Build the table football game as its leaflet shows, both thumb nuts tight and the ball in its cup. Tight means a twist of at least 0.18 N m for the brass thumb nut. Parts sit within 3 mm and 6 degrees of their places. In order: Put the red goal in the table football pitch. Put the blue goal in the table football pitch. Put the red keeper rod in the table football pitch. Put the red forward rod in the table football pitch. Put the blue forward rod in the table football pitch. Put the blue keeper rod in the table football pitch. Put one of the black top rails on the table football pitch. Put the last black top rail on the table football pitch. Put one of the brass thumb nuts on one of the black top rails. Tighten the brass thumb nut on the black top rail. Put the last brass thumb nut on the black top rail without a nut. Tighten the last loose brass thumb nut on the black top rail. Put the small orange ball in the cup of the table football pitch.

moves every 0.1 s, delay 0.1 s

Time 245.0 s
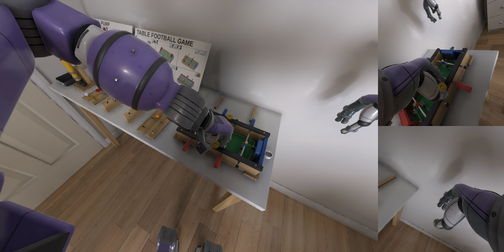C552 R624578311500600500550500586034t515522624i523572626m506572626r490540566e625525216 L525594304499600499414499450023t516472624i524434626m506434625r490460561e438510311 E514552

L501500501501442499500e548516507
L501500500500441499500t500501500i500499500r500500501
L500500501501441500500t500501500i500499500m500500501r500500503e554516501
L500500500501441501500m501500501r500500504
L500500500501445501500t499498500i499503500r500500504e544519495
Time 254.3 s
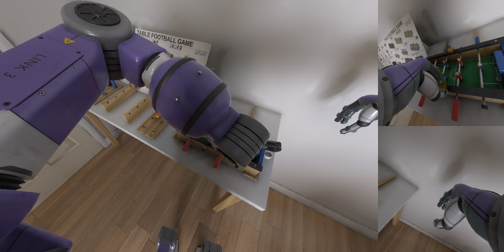C552 R624578311500600500550500586034t515522624i523572626m506572626r490540566e625525216 L524595305499600500508500400015t519469624i525437625m505441625r490457556e465522314 E514552

L500500500500493500500t500501500
L500498500t500502500i500498500m500499500
L498488502t500502500i500498500m500498500
L492479507500501500500t499506500i500494500m500492500r500501502
L480483518t497505500i499496500m501492500r500501505e470484502
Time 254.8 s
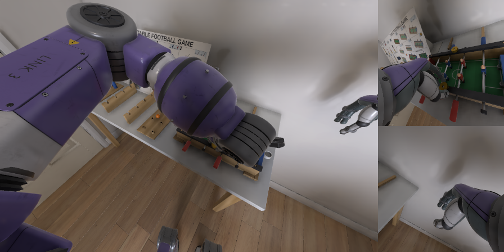C552 R624578312500600500550500586034t515522624i523572626m506572626r490540566e625525216 L524593305499600500517500401021t519472624i525434625m505438625r490457556e466522313 E514552

L468492527500502500500t497503500i499498500m501495500r500503507e455489501
L462497532500502500500t497500500i499500500m501498500r500502506e447492500
L460498534500502500500r500501505e446493495
L459499534e445497492
L460498534500502500500i500501500r500500502e449497488
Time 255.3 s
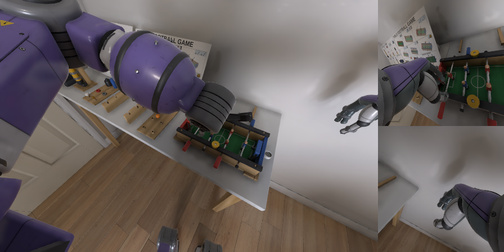C552 R624578312500600500550500586034t515522624i523572626m506572626r490540566e625525216 L509588318499600500514500401030t516476624i524430625m506431625r490460564e444516313 E514552

L460498533
L459500532500502500500
L458500531
L456502531501502500500e460504479
L458501531e465503479
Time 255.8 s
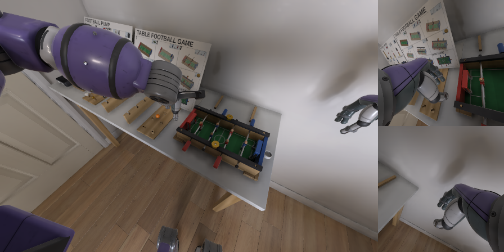C552 R624578311500600500550500586034t515522624i523572626m506572626r490540566e625525216 L487588336499600500511500401030t515476624i524431625m506431625r490460566e418517305 E514552

L461501532500501500500e471504481
L464507531500501500500e477505484
L470513526501502500500
L481524515
L491530505
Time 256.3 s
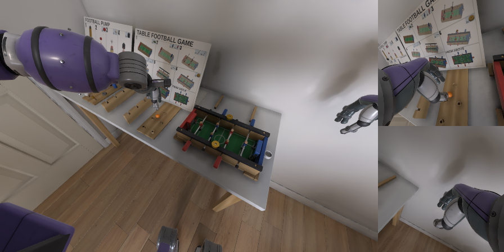C552 R624578311500600500550500586034t515522624i523572626m506572626r490540566e625525216 L467591352499600500508500400030t515476624i524431625m506431625r490460566e404519296 E514552

L497527501
L499517501
L500508501
hold
L500500500
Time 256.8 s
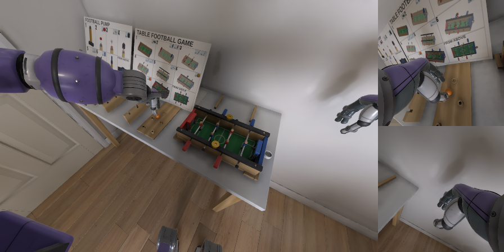C552 R624578311500600500550500586034t515522624i523572626m506572626r490540566e625525216 L465602353499600500508500400030t515476624i524431625m506431625r490460566e404524297 E514552

hold
L500502499
L501509497
L501516496499500500500
L501518496e505505504
L501514498
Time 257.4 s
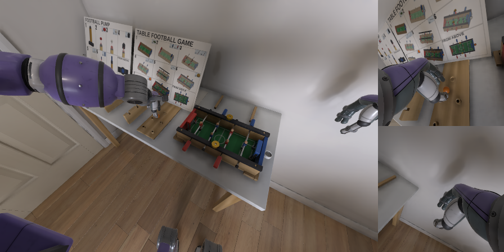C552 R624578311500600500550500586034t515522624i523572626m506572626r490540566e625525216 L465605353499600500508500400030t515476624i524431625m506431625r490460566e404526298 E514552

hold
L500502500
Li500501500
Lt500496500i500505500m501504500
Li500505500
Li500505500m500504500
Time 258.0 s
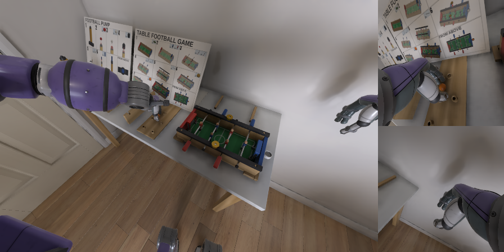C552 R624578311500600500550500586034t515522624i523572626m506572626r490540566e625525216 L465609352499600500508500400028t516475624i524433625m506431625r490460566e406527298 E514552

Lt499497500i500506500m500505500
Lt499497500i500505500
Lt500497500i500506500m500505500
Lt500497500i500506500m500505500
Lt500501500i500501499m500505500
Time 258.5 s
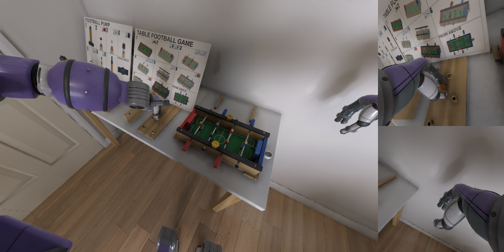C552 R624578311500600500550500586034t515522624i523572626m506572626r490540566e625525216 L465609352499600500508500400016t515470624i524441626m506438625r490460566e406527298 E514552

Lt500498499i499502499m500500499
Lt501492498i499503499m500501499r500500499
L500498500t501488497i499504499m500502498r500500497
L500494499t501491498
L500491499i499505498r500500497
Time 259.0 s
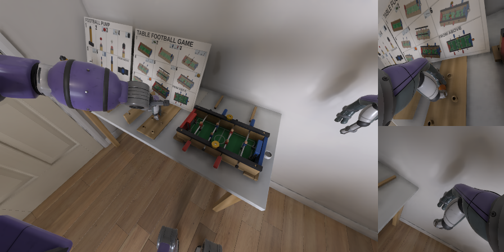C552 R624578311500600500550500586034t515522624i523572626m506572626r490540566e625525216 L465609352499600500508500400013t515469624i524442626m507440625r490460565e406527298 E514552

L500490500m499504498r500500497
L500489500t501492498
L501489500r500499497
L501492500t501491498m500504499r500499497
hold
